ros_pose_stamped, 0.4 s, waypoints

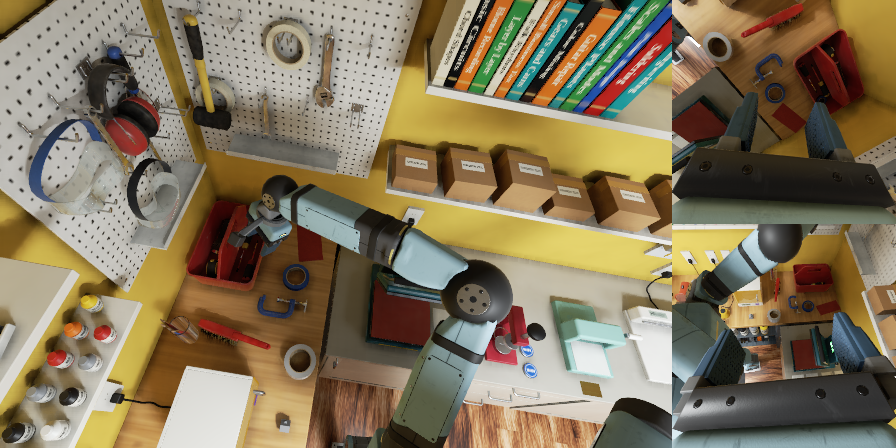R 333 -56 942, 12 87 -48, 98 -2 22, 94. L 515 611 607, -15 26 -95, 68 73 10, 52. Camera 148 460 1305, 54 -3 -84, 14 -98 12
right_pose: {position: {x: 0.3332, y: -0.0564, z: 0.9416}, orientation: {x: -0.572, y: -0.641, z: -0.425, w: 0.286}}
right_gripper: {position: 0.0940}
left_pose: {position: {x: 0.5151, y: 0.6107, z: 0.6065}, orientation: {x: -0.356, y: -0.922, z: -0.099, w: 0.117}}
left_gripper: {position: 0.0520}

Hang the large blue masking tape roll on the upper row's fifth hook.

right_pose: {position: {x: 0.3331, y: -0.0568, z: 0.9414}, orientation: {x: -0.572, y: -0.641, z: -0.425, w: 0.286}}
left_pose: {position: {x: 0.5560, y: 0.6064, z: 0.4649}, orientation: {x: -0.483, y: -0.848, z: -0.150, w: 0.157}}
